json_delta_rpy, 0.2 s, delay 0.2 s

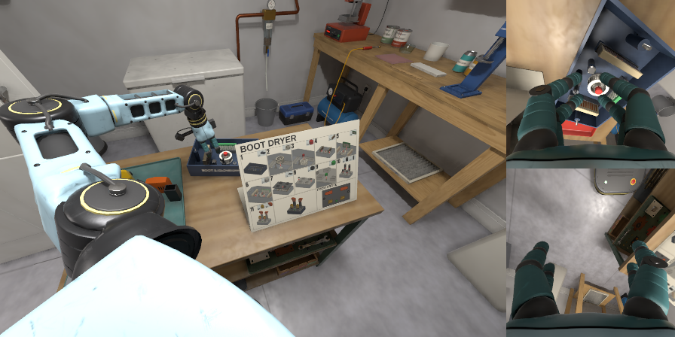R 382 -260 313, 0 0 -100, 0 100 0, 112, tips 19 -66 131, 19 66 131, -19 66 131, -19 -66 131. L 397 531 122, 14 -4 -99, 33 95 1, 23, tips 19 20 131, 19 -19 131, -19 -19 131, -19 20 131. Base. Head 42 48. Camera 111 54 606, 49 45 -75, 67 -74 0

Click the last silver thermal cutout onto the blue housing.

{"left": {"position": {"x": -7.3, "y": -0.9, "z": 5.3}, "rotation": {"roll": 0.4, "pitch": 0.4, "yaw": -8.1}}}
